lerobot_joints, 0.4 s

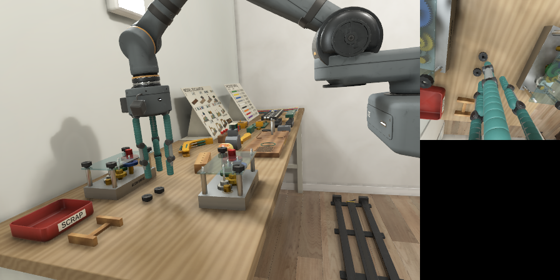R joints -13 8 44 90 -16 56 22, 625 72 874, -1 -1 -100, -50 -86 2, 44. Torso joints 743. Base. Camera 268 638 1062, 35 -92 -19, -94 -34 -8
{"j1.pos": -13.3, "j2.pos": 7.9, "j3.pos": 43.7, "j4.pos": 89.6, "j5.pos": -15.6, "j6.pos": 55.6, "j7.pos": 21.5, "grip.pos": 35, "t1.pos": 743.1, "forward.pos": 0.0, "left.pos": 0.0, "turn_left.pos": 0.0}

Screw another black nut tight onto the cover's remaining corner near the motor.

{"j1.pos": -9.4, "j2.pos": -0.1, "j3.pos": 49.6, "j4.pos": 81.4, "j5.pos": -15.1, "j6.pos": 57.0, "j7.pos": -13.1, "grip.pos": 35, "t1.pos": 743.1, "forward.pos": 0.0, "left.pos": 0.0, "turn_left.pos": 0.0}
